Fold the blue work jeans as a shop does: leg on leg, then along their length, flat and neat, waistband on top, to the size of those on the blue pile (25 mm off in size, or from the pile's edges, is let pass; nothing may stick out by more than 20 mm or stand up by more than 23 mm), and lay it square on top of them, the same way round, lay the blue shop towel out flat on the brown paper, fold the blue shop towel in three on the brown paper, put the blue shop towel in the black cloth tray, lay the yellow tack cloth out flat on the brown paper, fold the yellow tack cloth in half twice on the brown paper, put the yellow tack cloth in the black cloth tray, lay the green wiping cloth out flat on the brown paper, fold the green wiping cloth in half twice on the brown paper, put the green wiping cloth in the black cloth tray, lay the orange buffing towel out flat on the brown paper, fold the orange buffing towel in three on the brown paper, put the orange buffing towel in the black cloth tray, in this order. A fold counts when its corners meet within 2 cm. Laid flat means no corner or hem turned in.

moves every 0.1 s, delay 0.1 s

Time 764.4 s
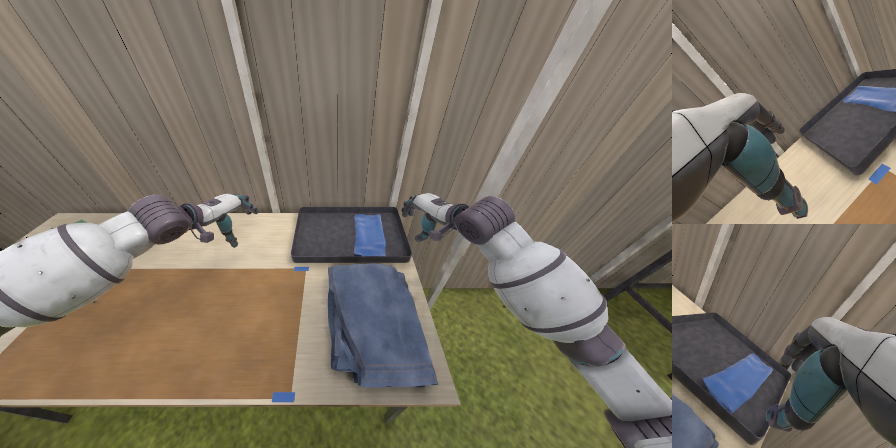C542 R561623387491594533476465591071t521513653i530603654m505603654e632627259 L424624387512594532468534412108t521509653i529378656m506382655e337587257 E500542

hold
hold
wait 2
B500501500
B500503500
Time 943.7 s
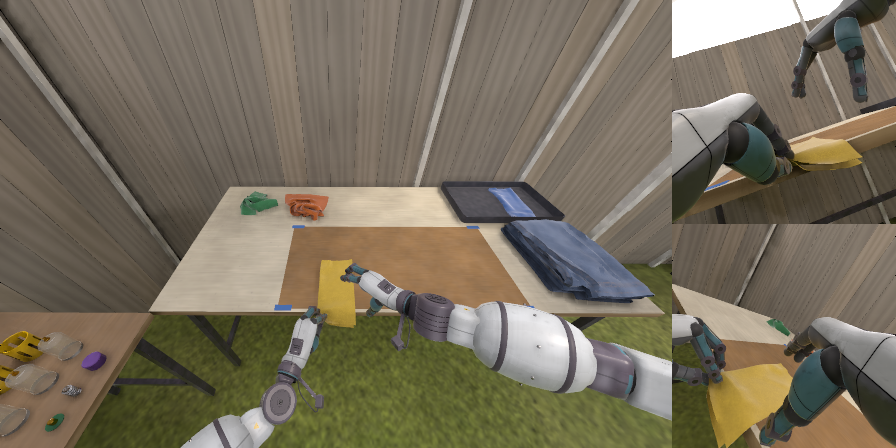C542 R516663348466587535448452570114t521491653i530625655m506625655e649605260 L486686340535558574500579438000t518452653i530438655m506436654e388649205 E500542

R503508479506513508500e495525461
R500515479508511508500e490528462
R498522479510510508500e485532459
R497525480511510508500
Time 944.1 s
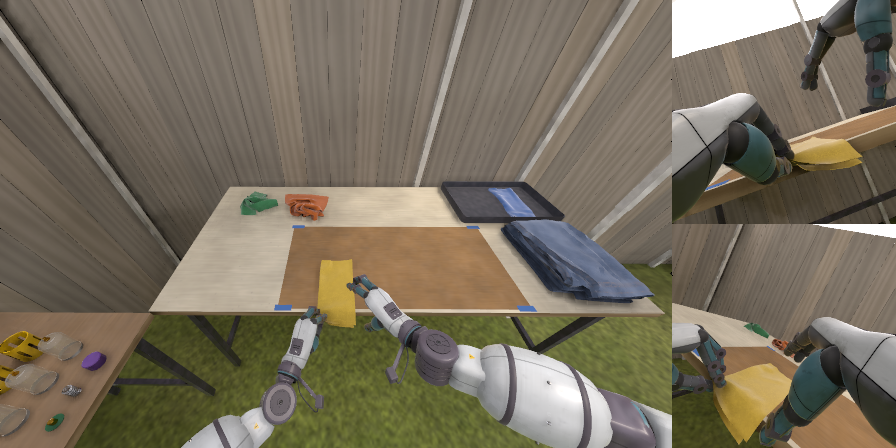C542 R517666338463579548468440573114t521491653i530625655m506625655e648614243 L486686339535558574499579438000t518452653i530438655m506436654e388649205 E500542

R497527479512510508500e475534455
R498528479512510507500
R498528480511510507500
R497529480511510508500
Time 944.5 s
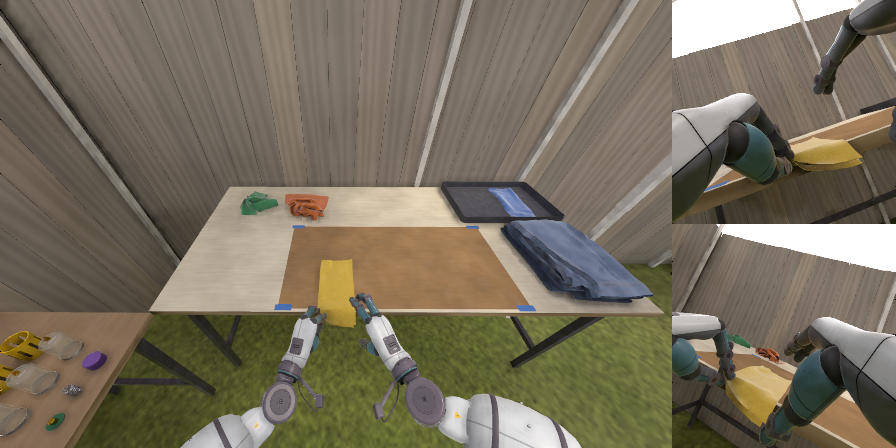C542 R516676331462564566486425565114t521491653i530625655m506625655e638628226 L486686340535558574500579438000t518452653i530438655m506436654e388650205 E500542

R495529485510508506500
R493532494508505503500
R492535504506502502500
R492536510504501501500
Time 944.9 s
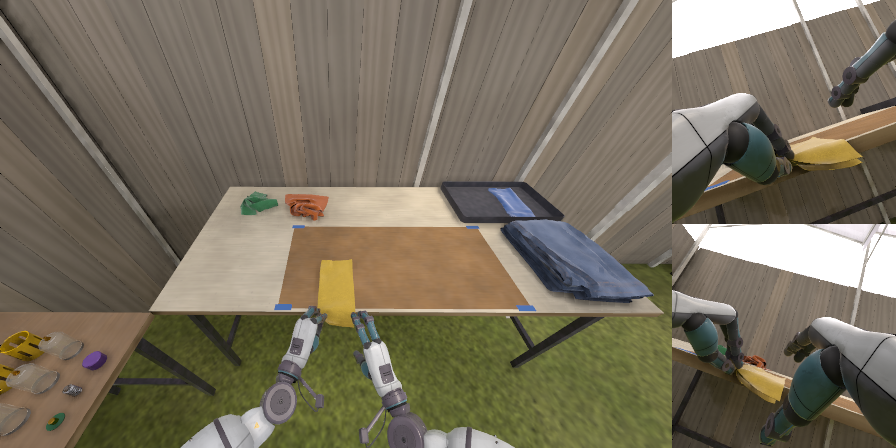C542 R515687325464550579499416554114t521491653i530625655m506625655e627638219 L486686340534558574500579438000t518452653i530438655m506436654e388650205 E500542

R494528509
R497513504500500499500
R499503500
hold
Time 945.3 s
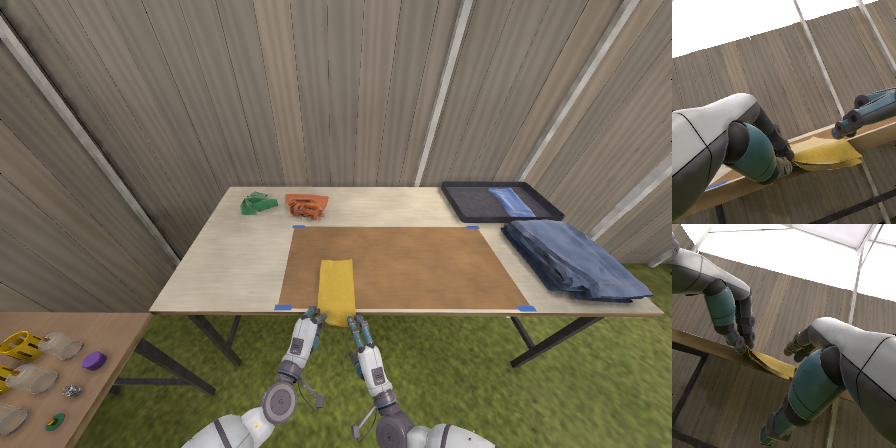C542 R512698328465546581500413550114t521491653i530625655m506625655e620644222 L486686340534558574500579438000t518452653i530438655m506436654e388650205 E500542

hold
hold
hold
R500499501
hold
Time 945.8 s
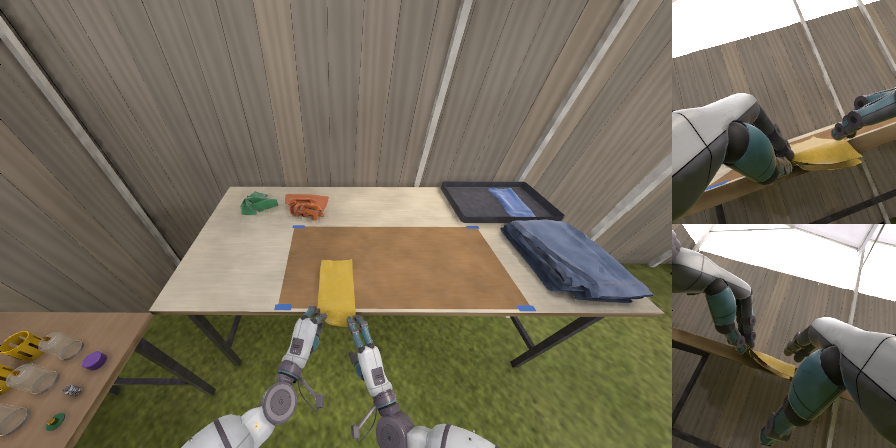C542 R512698328465547581500414550114t521491653i530625655m506625655e620644222 L486686340534558574500579438000t518452653i530438655m506436654e388650205 E500542

hold
hold
Rt499508500m500505499
Rt497522503m500505500
Rt495524503
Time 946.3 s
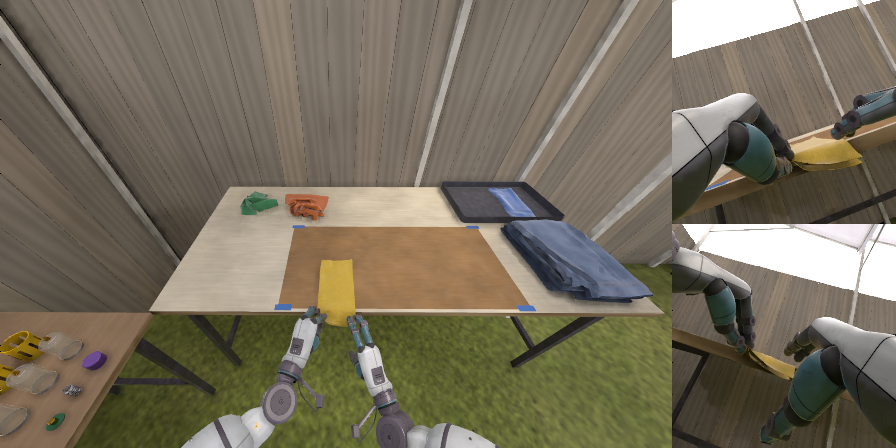C542 R512698328465547581500414550111t521495653i530625655m505627654e620644222 L486686340534558574500579438000t518452653i530438655m506436654e388650205 E500542

Rt496522502
Rt500522500
Rt502522500
Rt503521499
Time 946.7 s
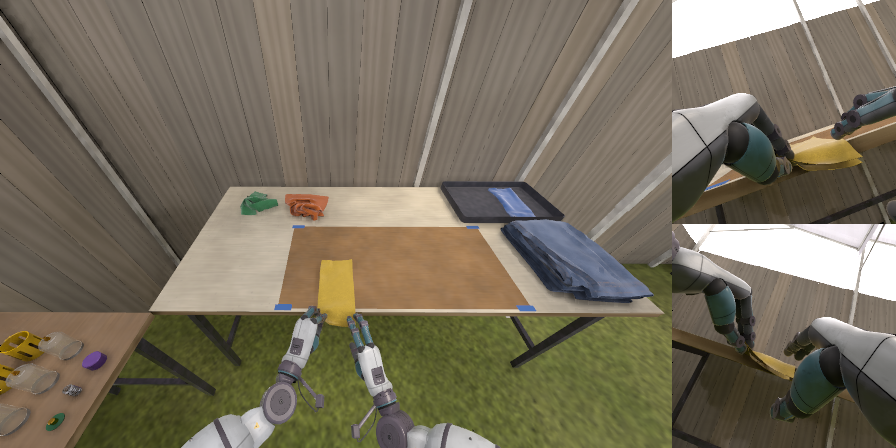C542 R512698328465547581500414550084t517524656i530625655m505630655e620644222 L486686340534558574500579438000t518452653i530438655m506436654e388650205 E500542

Rt503519498
Rt502511498
Rt502507499
Rt501504499
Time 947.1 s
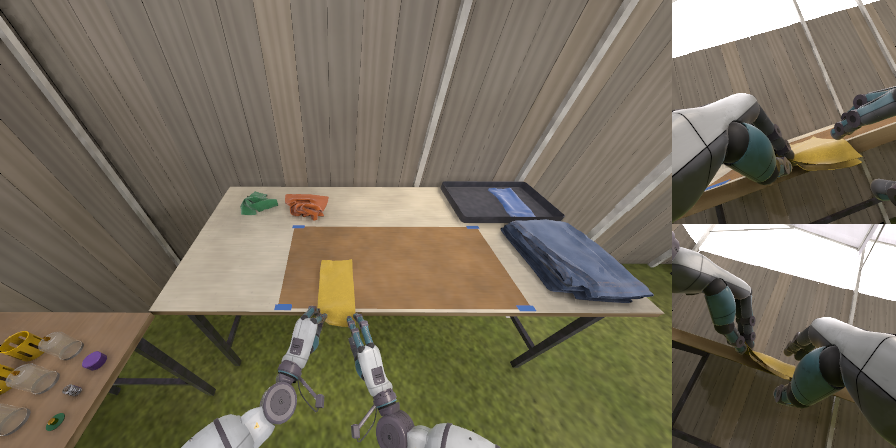C542 R512698328465547581500414550063t520544654i530625655m505630655e620644222 L486686340534558574500579438000t518452653i530438655m506436654e388650205 E500542

Rt501504499
R500500501t500502499
R500500505t500502499
R500500510
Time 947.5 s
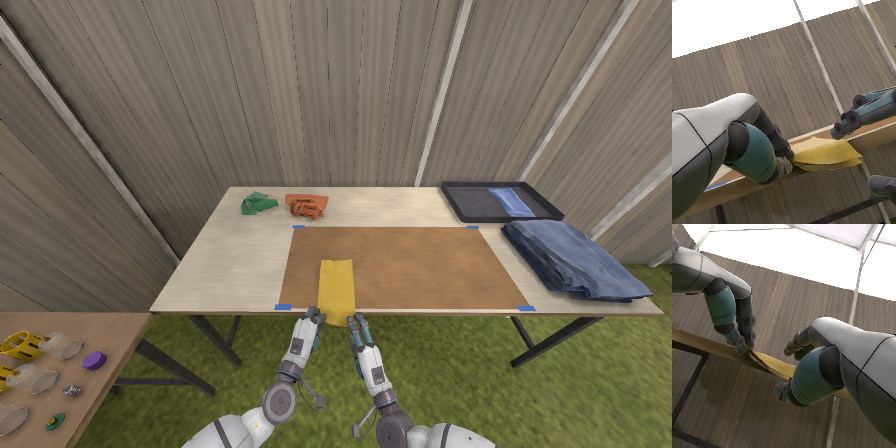C542 R512698329465547581500414550059t521548653i530625655m505630655e620644222 L486686340534558574500579438000t518452653i530438655m506436654e388650205 E500542

R499500513
R499500513
R500499512
R500499512
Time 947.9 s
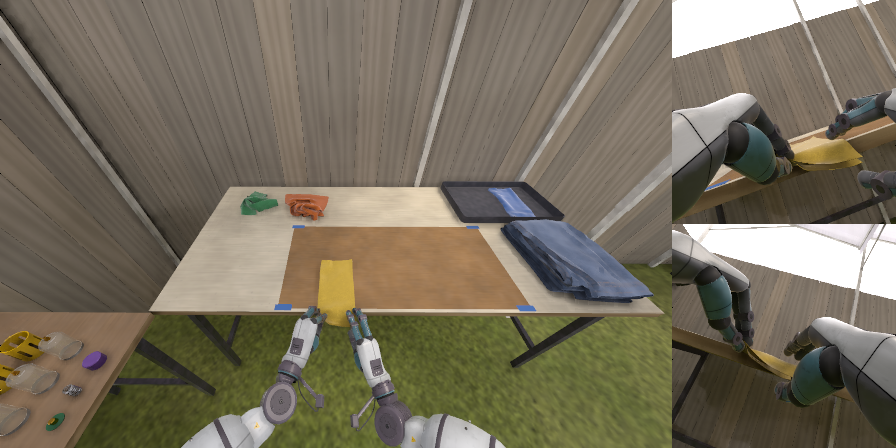C542 R512698334465547581500414550058t521549653i530625655m505630655e619645225 L486686340534558574500579438000t518452653i530438655m506436654e388650205 E500542

R500498512
R500497511
R500495509
R500493507
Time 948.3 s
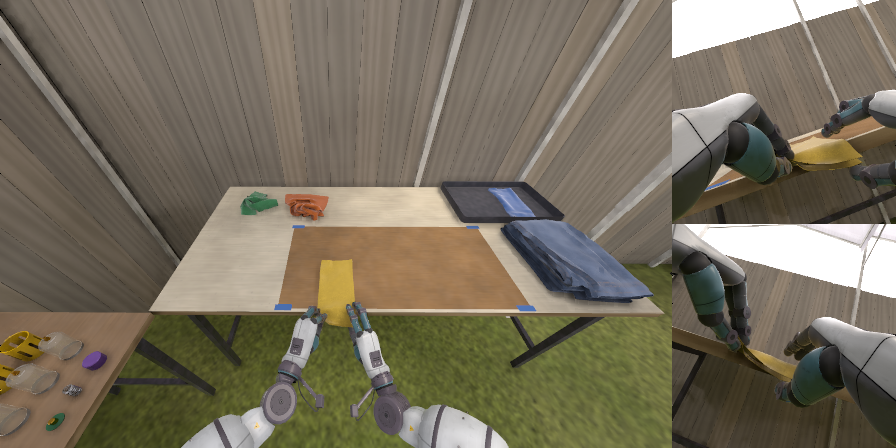C542 R512697339465547581500414550058t521549653i530625655m505630655e618645227 L486686340534558574500579438000t518452653i530438655m506436654e388650205 E500542

R500490503
R500488500
R500488499499500500500
R501488499498500500500
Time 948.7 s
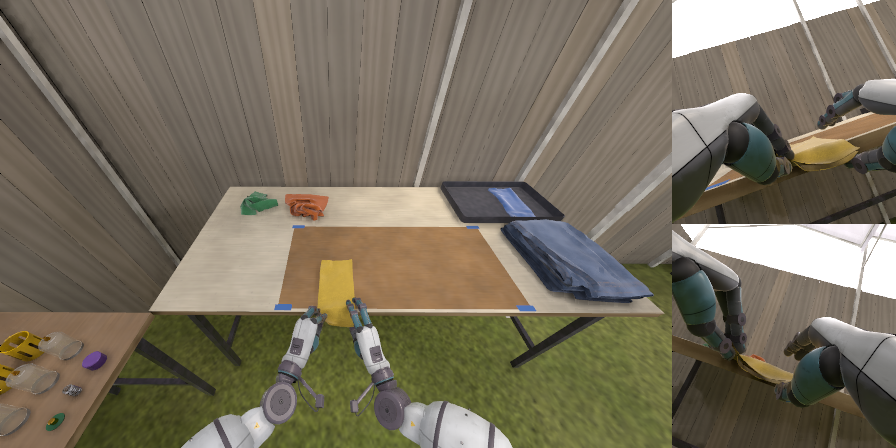C542 R512692340465547581500414551058t521549653i530625655m505630655e619644227 L486686340534558574500579438000t518452653i530438655m506436654e388650205 E500542

R501487498497500500500
R501488498497500500500
R500493498498500500500
hold
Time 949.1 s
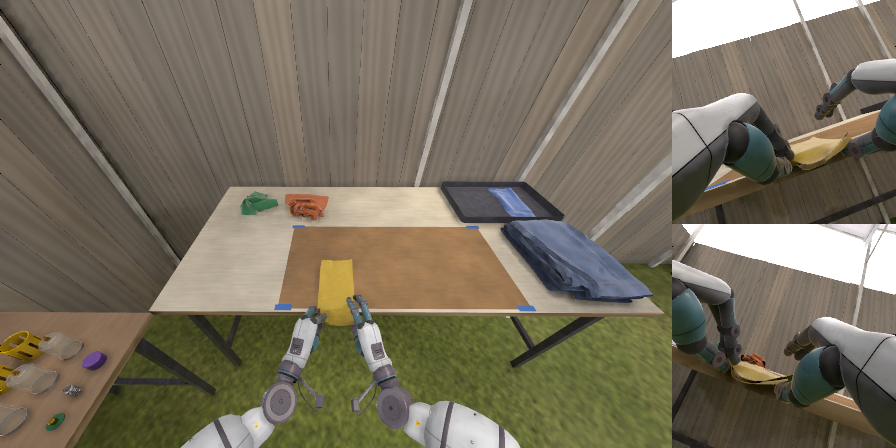C542 R512688339465551579500416554058t521549653i530625655m505630655e622642226 L486686340534558574500579438000t518452653i530438655m506436654e388650205 E500542

hold
hold
hold
Ri500496501m500486502
Ri501486503m500486501
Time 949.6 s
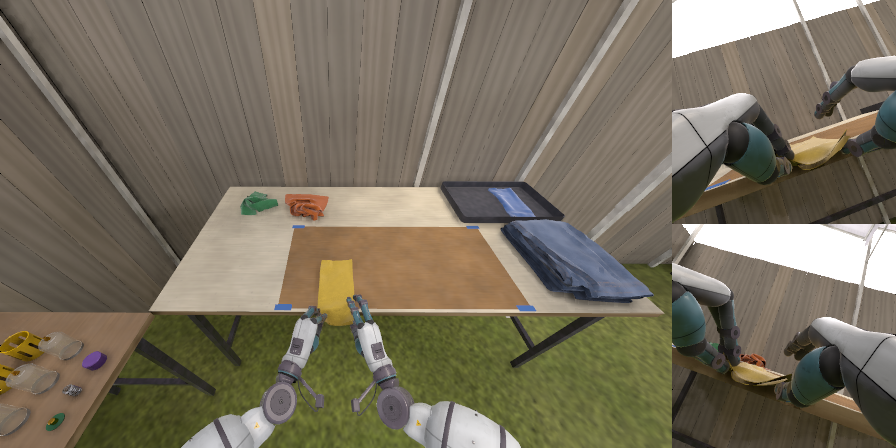C542 R512687339465551579500416554058t521549653i530625655m505630655e622642225 L486686340534558574500579438000t518452653i530438655m506436654e388650205 E500542

Ri502486503m499486501
Ri502486502m498487500
Ri501486501m499488500
Ri500486501m500489501
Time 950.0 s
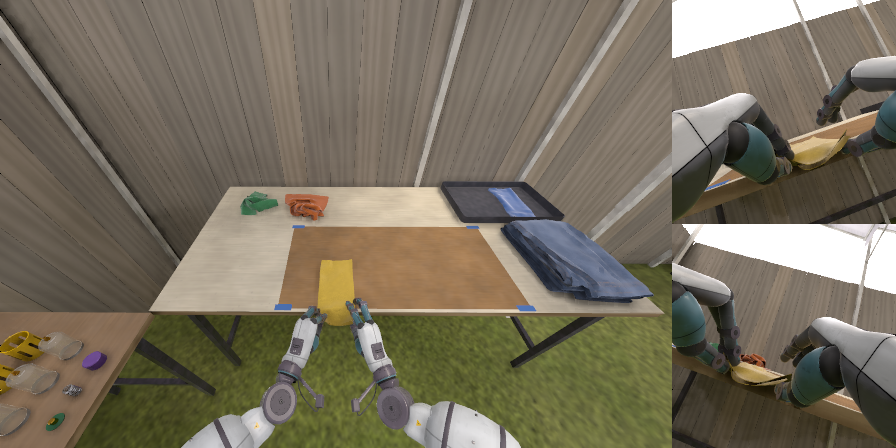C542 R512687339465551579500416554040t521549653i532608658m504611656e622642225 L486686340534558574500579438000t518452653i530438655m506436654e388650205 E500542

Ri500486500m500490501
Ri499486499m500490500
Ri499486498m500489499
Rt500499500i499486498m501489499
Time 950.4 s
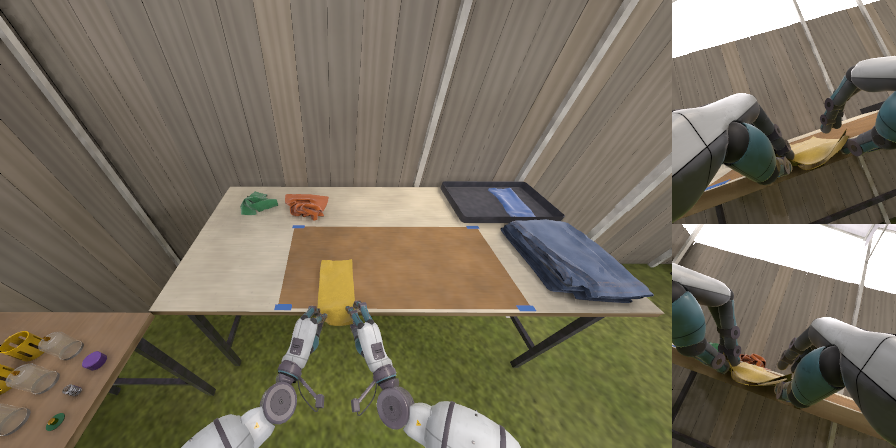C542 R512687339465551579500416554024t521549653i531590658m504598657e622642225 L486686340534558574500579438000t518452653i530438655m506436654e388650205 E500542

Ri499486497m501490499
Ri499488497m501491499
Rt500499501i499488497m500491499
Rt500497501i500498500m501497499
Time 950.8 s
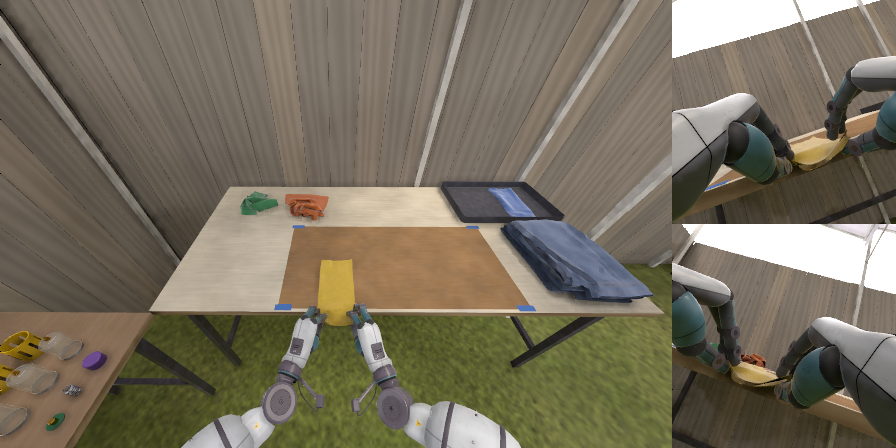C542 R512687339465551579500416554011t521548653i530574654m505585655e622642225 L486686340534558574500579438000t518452653i530438655m506436654e388650205 E500542

Rt500501500i500497500m501496499
Rt500504500i500498501m501494500
Rm500495500
Rt500504500i500496500m500495500
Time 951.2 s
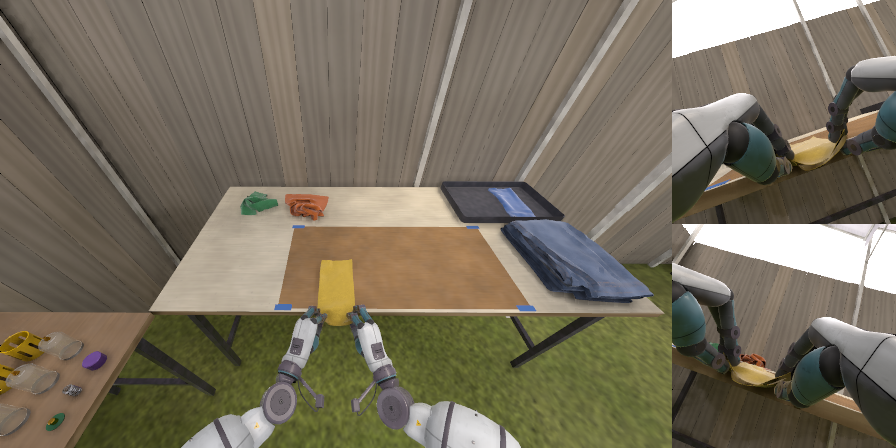C542 R512687339465551579500416554005t521549653i530569655m506579655e622642225 L486686340534558574500579438000t518452653i530438655m506436654e388650205 E500542

Rt500505500i500494500m500494500
Rt500506500
Rt500506499i500492499m500494500
Rt500503498i500496498m500494499
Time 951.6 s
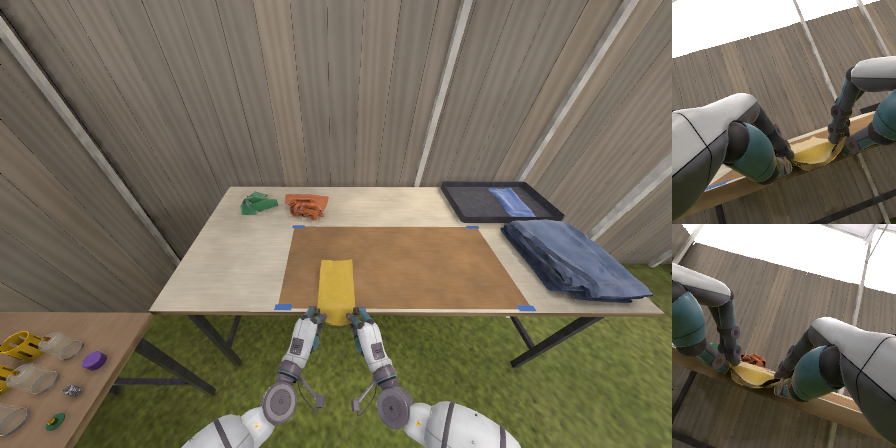C542 R512687339465551579500416554001t521550655i530568656m506573655e622642225 L486686340534558574500579438000t518452653i530438655m506436654e388650205 E500542

Rm500494499
Rm500494499
Rm500494499
Rt501506499m500494500
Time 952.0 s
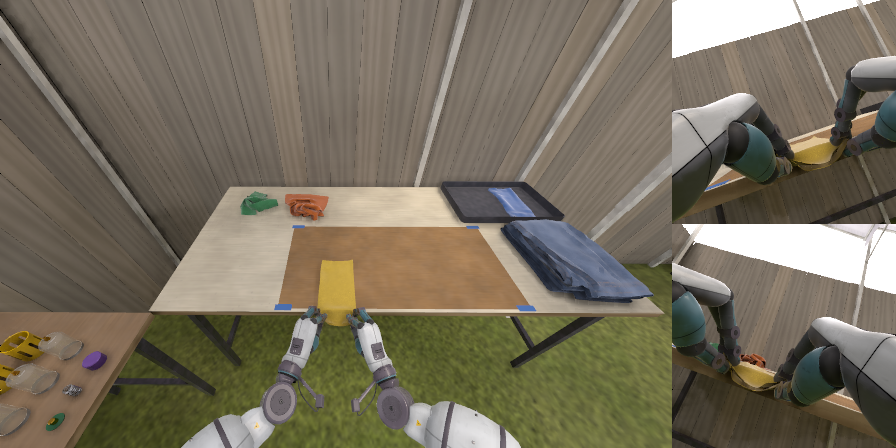C542 R512687339465551579500416554000t520546655i530564655m506568655e622642225 L486686340534558574500579438000t518452653i530438655m506436654e388650205 E500542

Rt501506499m500494500
Rt501507498i500497499m500499499
Rt502518495i499490497m500496497
Rt504527491i499485494m501493496
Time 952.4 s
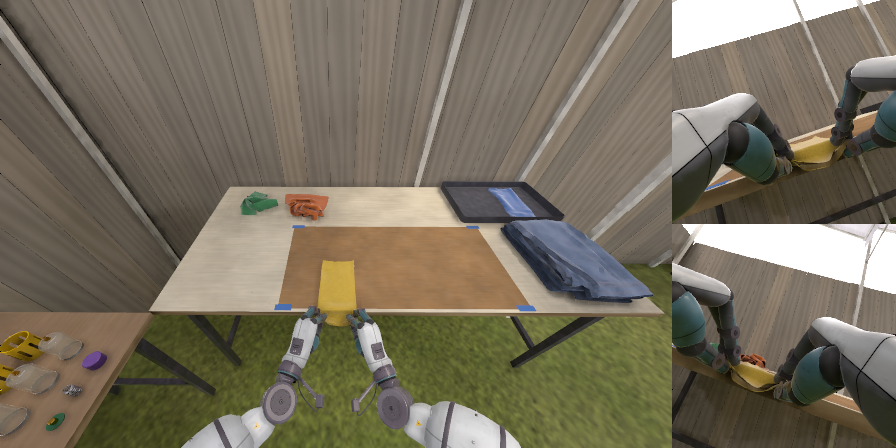C542 R512687339465551579500416554000t520545655i530563655m506565655e622642225 L486686340534558574500579438000t518452653i530438655m506436654e388650205 E500542

Rt505534487i498480491m501490495
hold
Ri497480491
hold
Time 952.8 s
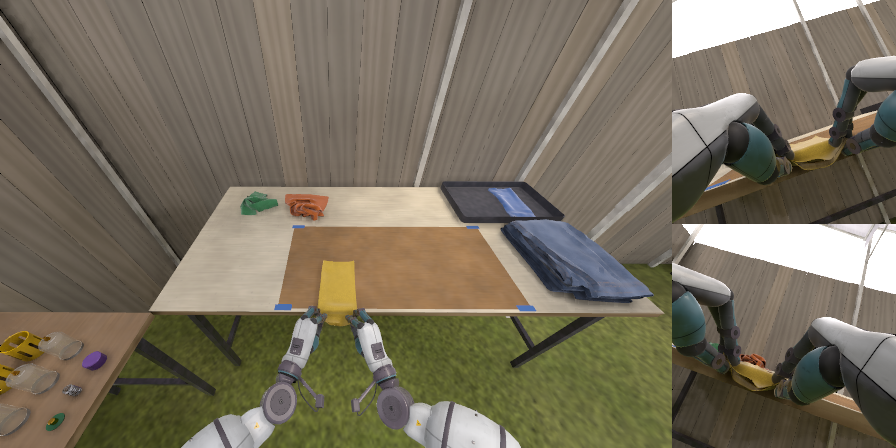C542 R512687339465551579500416554000t520548654i533561655m506565655e622642225 L486686340534558574500579438000t518452653i530438655m506436654e388650205 E500542

Ri495482492
R501498501498500500500 L500499500
R503493501495501500500 L500495501499500500500
R504488502493501500500t506531488 L500491502498500500500
R504487502492501499500 L500490502497500500500
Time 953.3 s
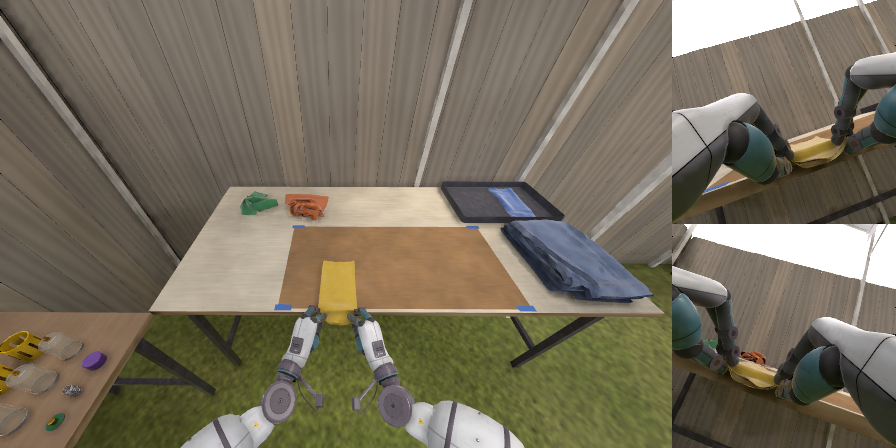C542 R513686339465555576500419558000t518548654i530563655m506564655e623642224 L486685340534559573500578438000t518452653i530438655m506436654e389650204 E500542

R503488503492501499500 L499491503496500500500
R502488505492501500500 L498491506495499500500
R502489509493500500500 L499490509494500500500e504503501
R502489511493500500500 L499489510493500500500
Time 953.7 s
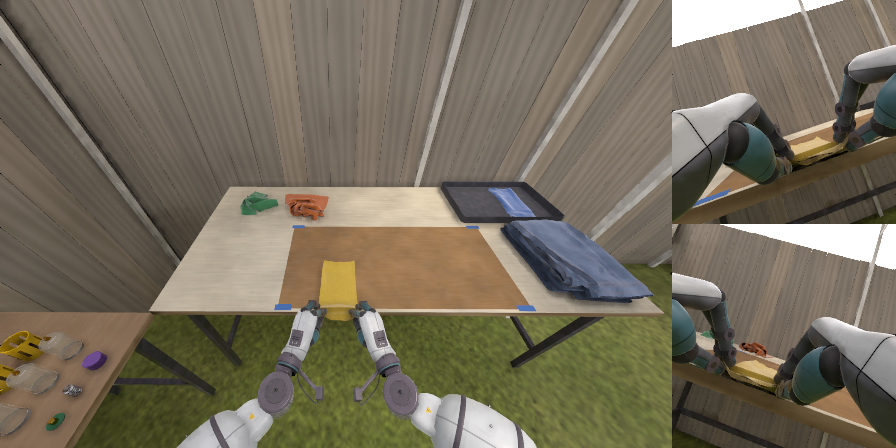C542 R513681341466564569501427568000t518548654i530563655m506564655e625640224 L486681342535563569500574432000t518452653i530438655m506436654e390650203 E500542

R501490510492500500500 L499489510492500500500e488498519
R501489511493500500500 L499489511492500500500
R501492509494500499500 L499493508493500501500
R501495505 L499496504
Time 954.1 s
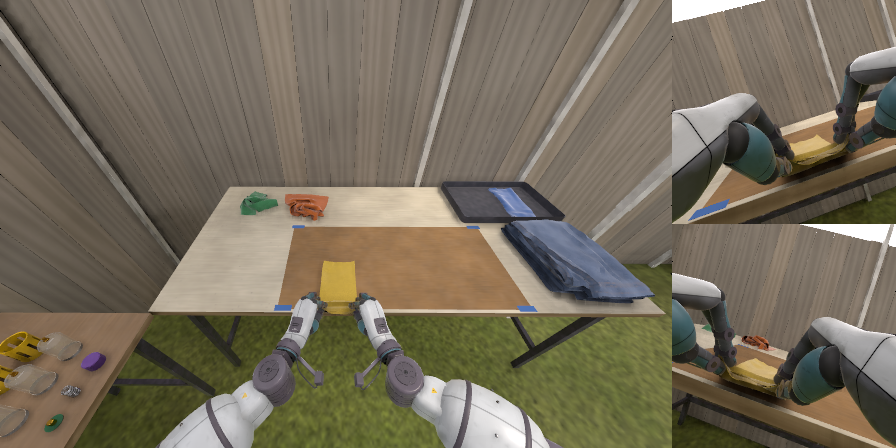C542 R514676345466571562501434575000t518548654i530563655m506564655e628638228 L487676346535571562500566425000t518452653i530438655m506436654e387650209 E500542

hold
R501500499 L499500499
L499499500500500500500
hold
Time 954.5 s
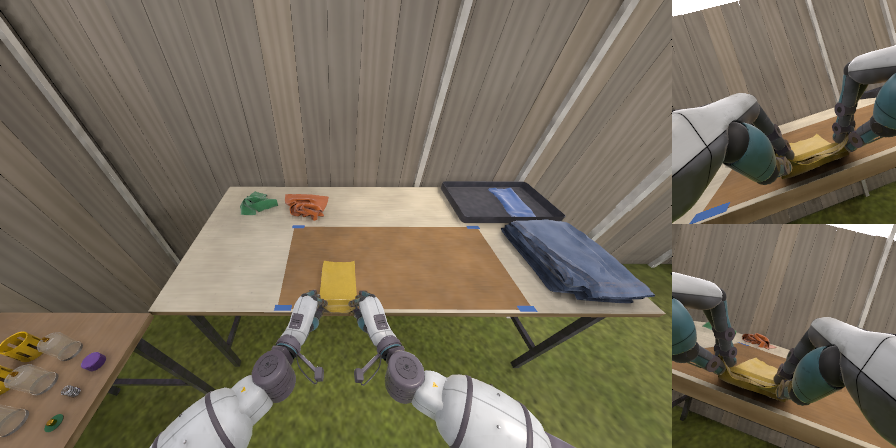C542 R514676345466572561500436576000t518548654i530563655m506564655e628637230 L486676346535572560500564423000t518452653i530438655m506436654e384649213 E500542

hold
R501496506496500500500 L499496506496500500500
R501491511492500500500 L499491510492500500500
R501489514490501500500 L498488513490500501500
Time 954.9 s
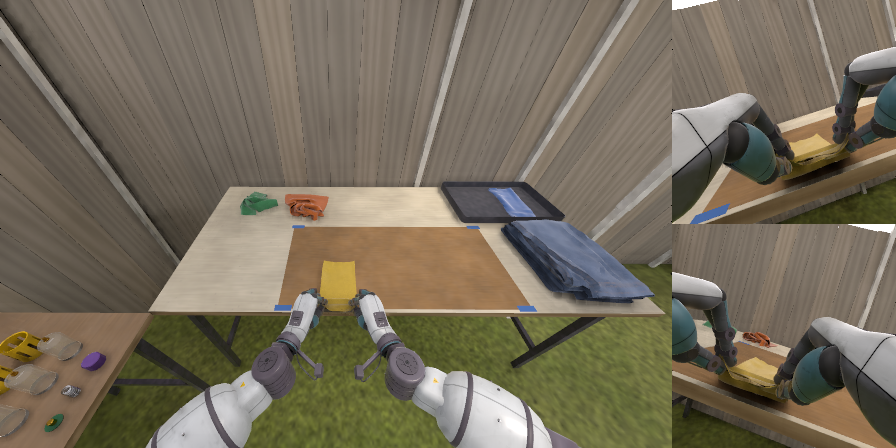C542 R513674347466574558500438579000t518548654i530563655m506564655e629637232 L487674348535574558500561421000t518452653i530438655m506436654e383648216 E500542

R500491514490501500500 L498490513490500501500
R501490514490500500500 L499489513490500500500
R502490513490500499500 L499489512490500500500
R502489513490500499500 L499489512490500501500
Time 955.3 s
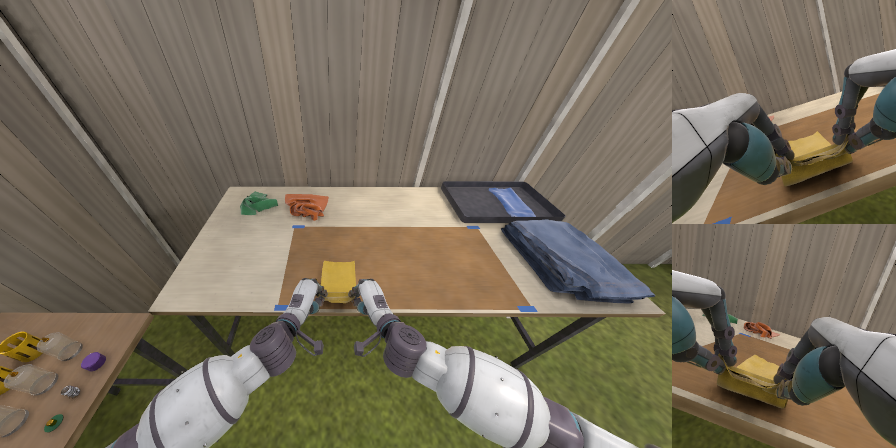C542 R514670352466582547501451587000t518548654i530563655m506564655e631633242 L487670353535581546500549413000t518452653i530437655m506436654e377644231 E500542

R502490513490500500500e506485530 L499489513490500501500
R502490514490500500500 L499489514490500500500
R502490514490500499500 L500490513490500500500
R502490514490500499500 L499490513490500501500e495488533
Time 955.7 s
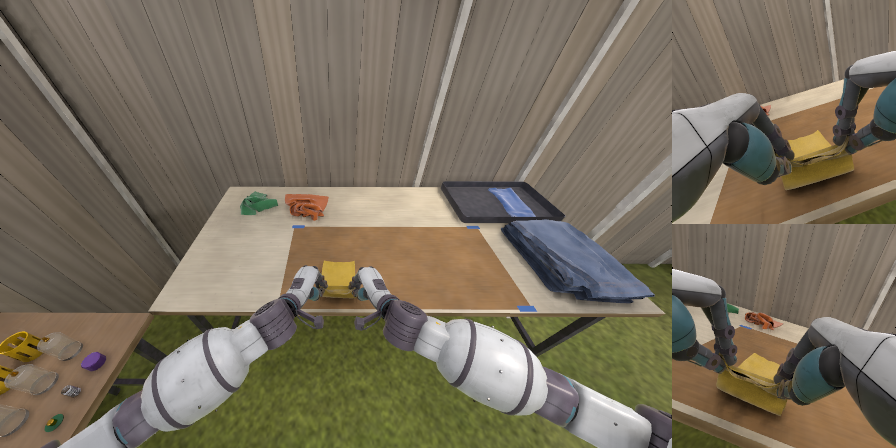C542 R514666357466588534501464593000t518548654i530563655m506564655e633628254 L487666358535587534500536407000t518452653i530437655m506436654e374641245 E500542

R501489514490500500500 L499489513490500501500
R501490515490500500500 L499490514490500500500
R502492516490500499500 L499493515489500500500
R502492516490500499500 L499493516489500501500
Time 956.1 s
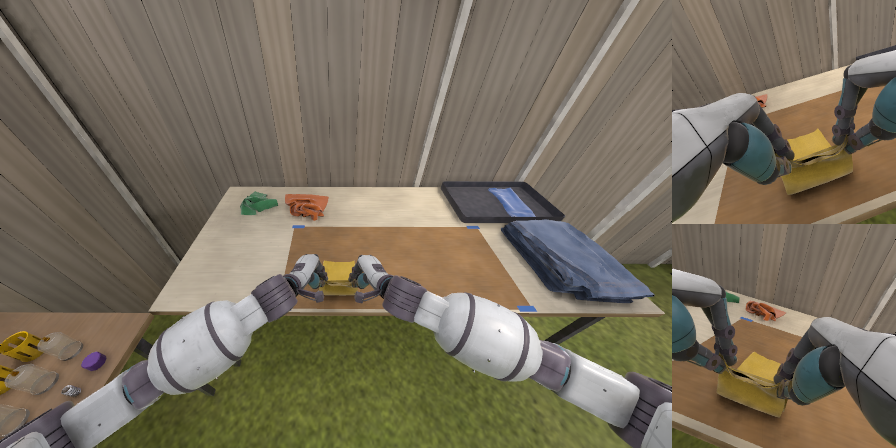C542 R514663362466592521500478597000t518548654i530563655m506564655e633623265 L487662363535591521500522403000t518452653i530437655m506436654e373637258 E500542

R502493516490501500500 L499493516490500501500
R502494516490501500500i499480491 L499493515490500500500
R502495516491500500500 L499495515491500500500
R502499516492500499500 L499499515493500500500
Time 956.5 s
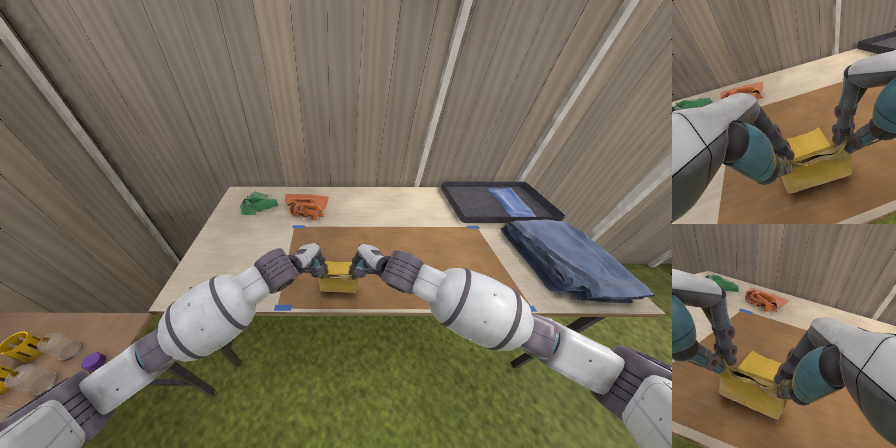C542 R514660368466594508501492600000t518549654i529564655m506564655e632619275 L487659369535593507500508400000t518452653i530437655m506436654e375633269 E500542

R502504515494500499500e495493516 L499504515494500500500
R502507515495500500500 L499506515494500501500
R502507515495501500500 L499507515495500501500e505494516
R502508515495501499500 L499508515495500500500
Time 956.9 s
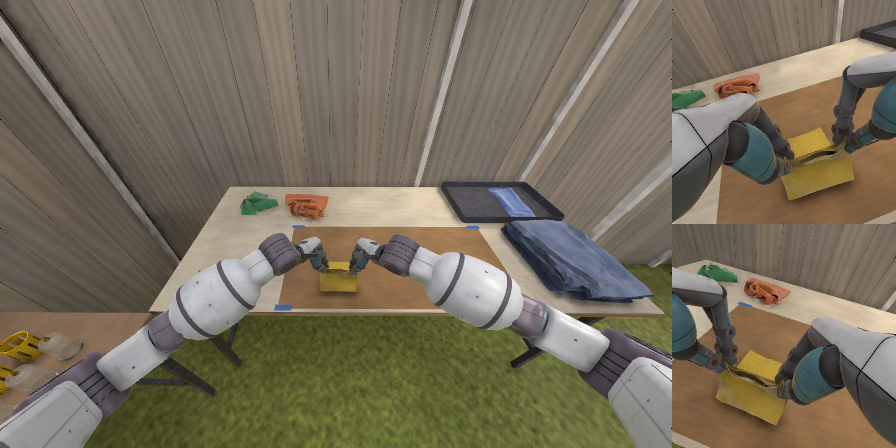C542 R514662374465594499500501600000t517549654i528564655m506564655e630617282 L488661375535594498499498400000t518452653i530437655m506436654e379632277 E500542

R502508515495500499500 L498508515495500500500
R502509515495500500500 L499509514495499501500
R502510514495501500500 L499509513495499501500
R503510513495501499500 L499510513496500500500
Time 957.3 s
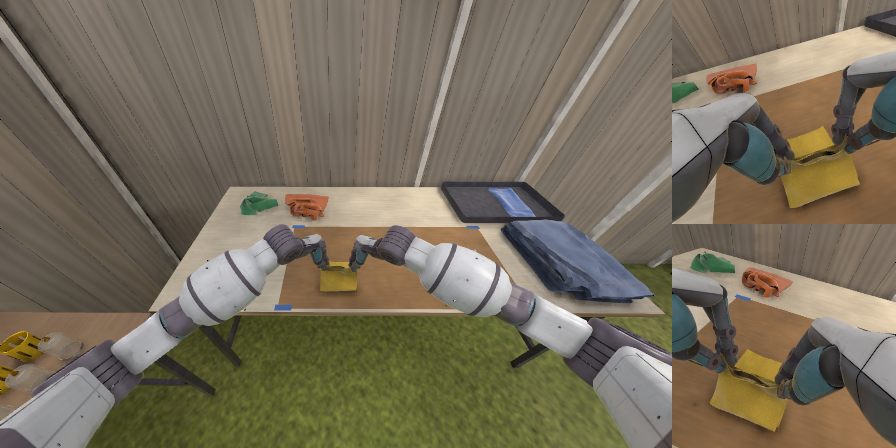C542 R514665380465593491500509600000t517549654i528564655m506565655e626617286 L488665380535593491500491400000t518452653i530437655m506436654e382630283 E500542

R502510513496500499500 L499510513496500500500
R501510513496500500500 L499510513495500500500
R502509512496501500500 L499509512496500501500
R502506508 L499506508
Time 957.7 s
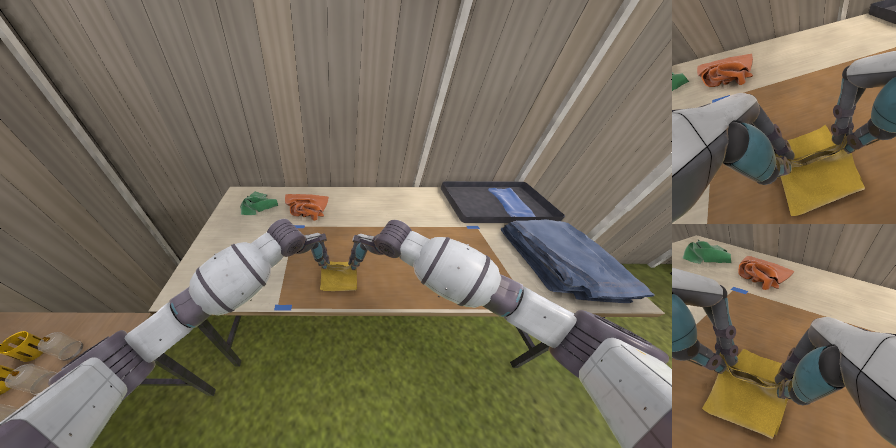C542 R515669385465593485500516599000t517549654i528564655m506565655e622617290 L488669386535592484499484401000t518452653i530437655m506436654e385630287 E500542

R502503503499500499500
R501500500500500499500 L498500500500499500500
hold
hold
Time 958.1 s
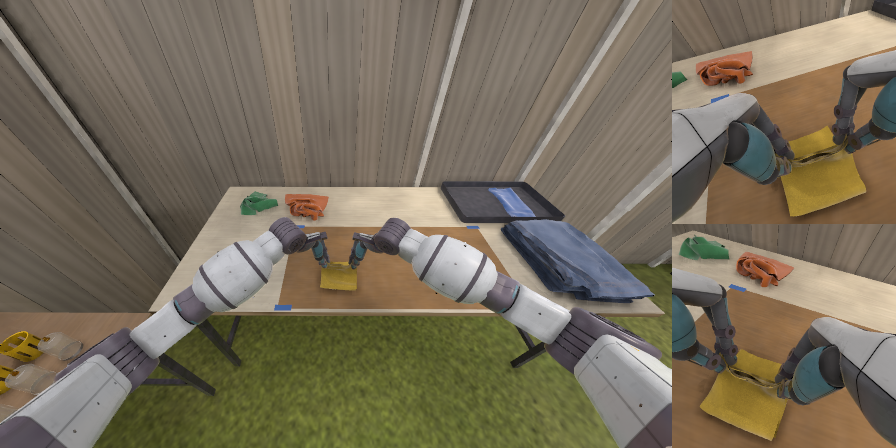C542 R515670386466593484500518598000t517549654i528564655m506565655e621617292 L488670387535592484500483402000t518452653i530437655m506436654e387630289 E500542

R501504505499500500500 L499504504499500501500
R501506508498500500500 L499506508497500500500
R502508510497500499500 L499507510497500500500
R502508510497500499500 L498507510497500501500
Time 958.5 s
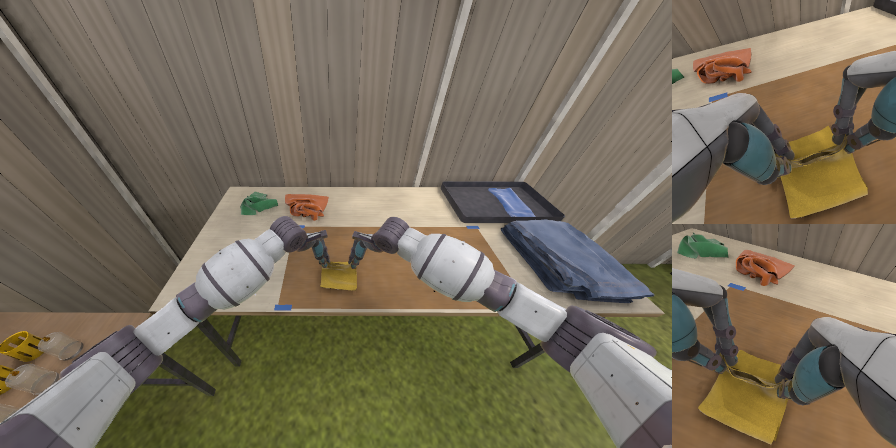C542 R515672388466592482500520598000t517549654i528564655m506565655e620617293 L488671389535592481499480402000t518452653i530437655m506436654e388630290 E500542

R501507510497501500500 L498507509497500501500
R501506509498501500500e495497508 L499507509498500500500
R502507509498500499500 L499507508498500500500
R502507509497500499500 L499507509498500500500
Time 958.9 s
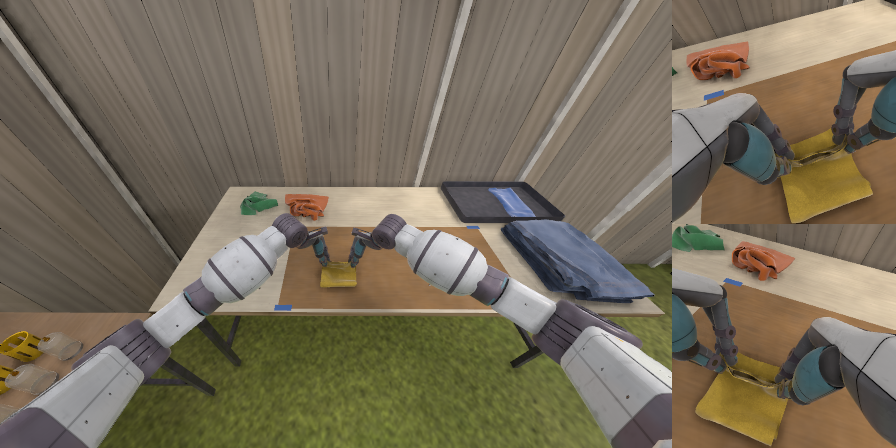C542 R515675392466591478500524597000t517549654i528564655m506565655e617616296 L488674392535591477499476403000t518452653i530437655m506436654e391629293 E500542

R501508509497500500500 L499508509497500501500
R501508509498500500500 L499508509
R501507509498500500500 L499508509498499500500
R501507508498501499500 L499508508498499500500
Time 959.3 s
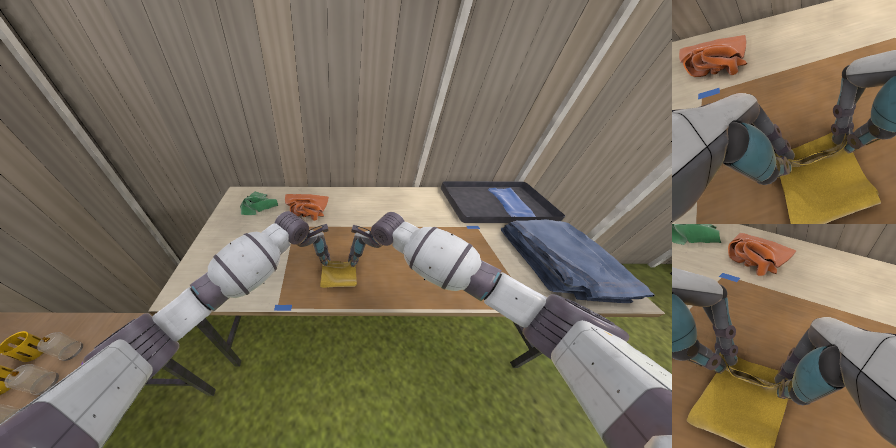C542 R515678395465590474500528596000t517549654i528564655m506565655e614616299 L488678396534590474499472404000t518452653i530437655m506436654e394629296 E500542

R501508508498501499500 L499508508498500500500
R501508507498500500500 L499508508498500501500
R501505505 L500505505
hold
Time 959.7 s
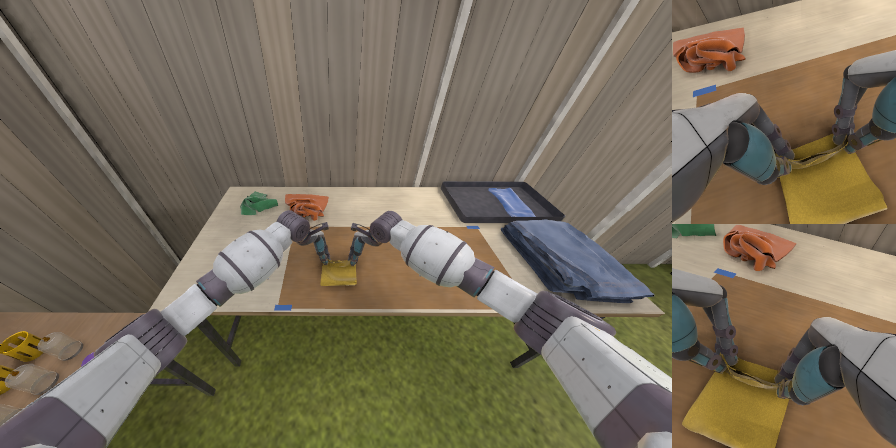C542 R515681398465589471500531595000t518549654i528564655m506565655e611617301 L488681399534589471500469405000t518452653i530437655m506436654e398629298 E500542

L499500500500500500500
hold
hold
hold
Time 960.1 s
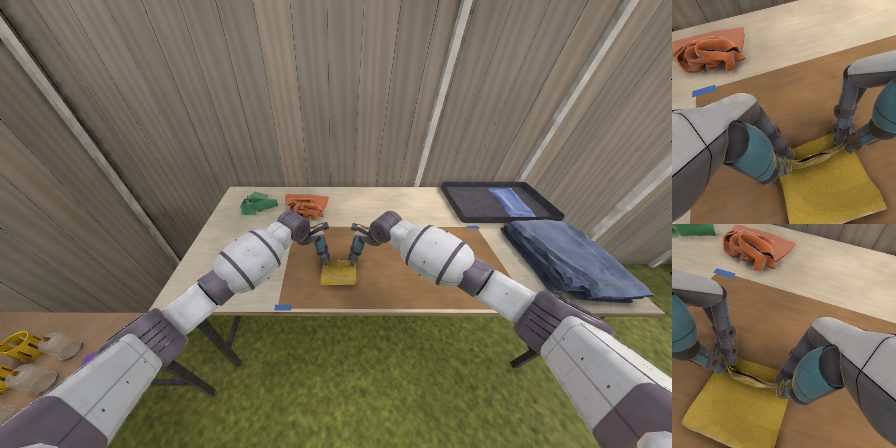C542 R515681398465589471500531595000t518549654i528564655m506565655e610617302 L488681399534589471500469405000t518452653i530437655m506436654e398629299 E500542

hold
hold
R501500502496500499500 L498500501496500500500
R502500503492500499500 L498501502493500500500
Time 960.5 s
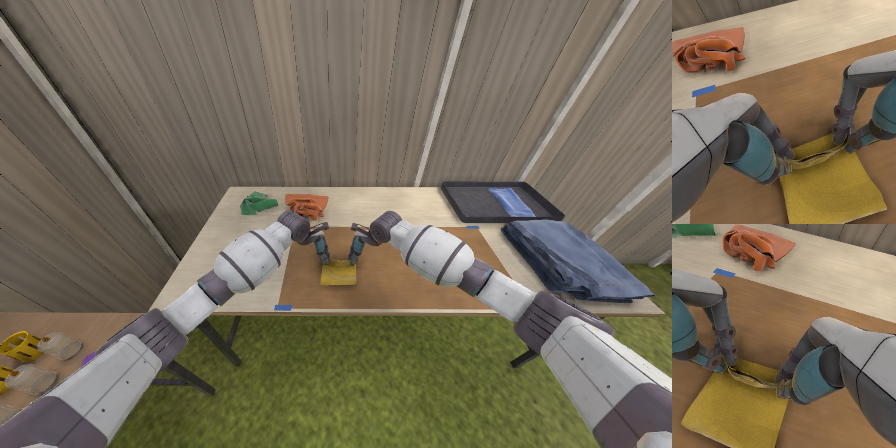C542 R515681398466589471500531595000t518549654i528564655m506565655e610617301 L488681399534589470500468405000t518452653i530437655m506436654e398629299 E500542

R502500504491500500500 L498500503492500500500
R502501504492500500500 L498501502491500501500
R503501503492500500500 L498500503491500501500
R503499503492500499500 L498499503492500500500
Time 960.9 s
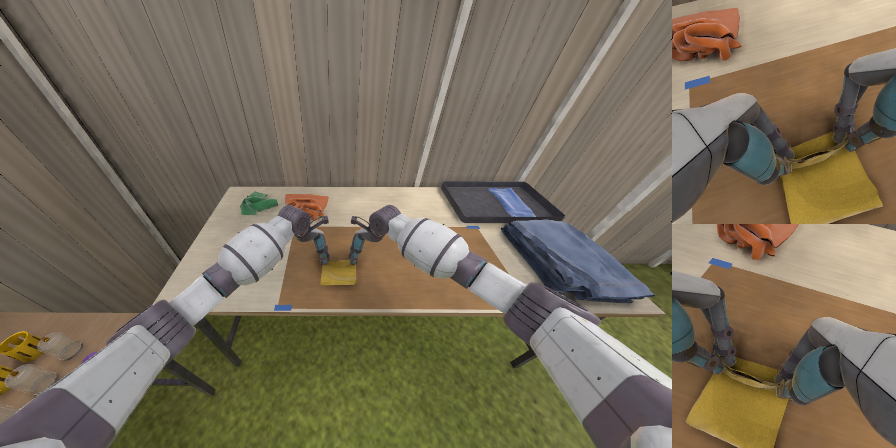C542 R515681399465585460500543590000t518549654i528564655m506565655e607615305 L488681399534585459500457410000t518452653i530437655m506436654e401627302 E500542

R502499502495500499500 L497500501495501500500
hold
hold
hold
